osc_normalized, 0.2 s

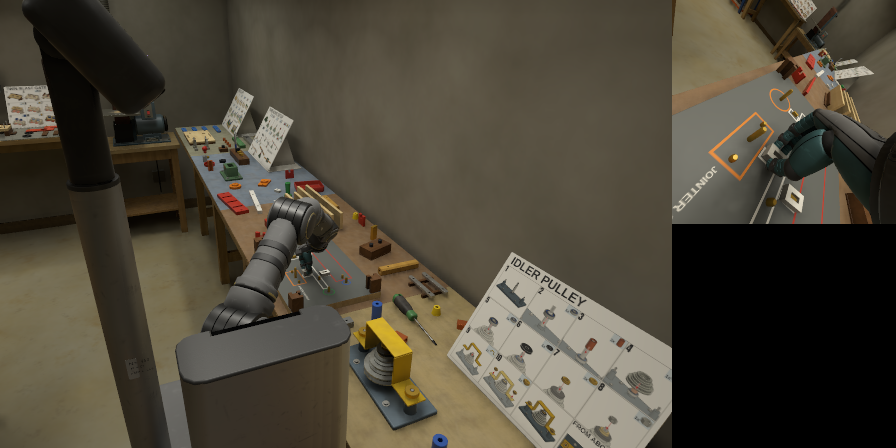R 551 -313 44, 1 -1 -100, 100 4 1, 14, tips 13 23 104, 18 49 106, 4 50 105. Base. Camera -594 107 765, 83 -37 -42, -40 -91 2

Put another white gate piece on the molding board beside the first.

[0.000, -0.002, -0.024, 0.000, 0.000, 0.000, 1.00, 0.000, 0.000, 0.000, 0.000, 0.000, 0.000, 0.000, 0.000, 0.000, 0.000, 0.000, 0.000]
